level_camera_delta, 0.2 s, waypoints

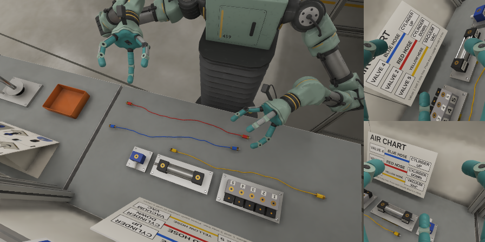R -209 416 367, -1 15 -99, -94 34 6, 109, tips 0 -65 147, 54 31 147, -54 31 147. L 145 598 230, -86 15 -50, -44 30 85, 108, tips 0 65 147, 53 -30 147, -53 -30 147. Base. Camera 883, -10 90 42, 99 11 0

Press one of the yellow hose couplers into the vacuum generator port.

R502507497508502498483t500506500i490494500m510494500 L479513510487512484484t500493500i490505500m510505500 B500500500
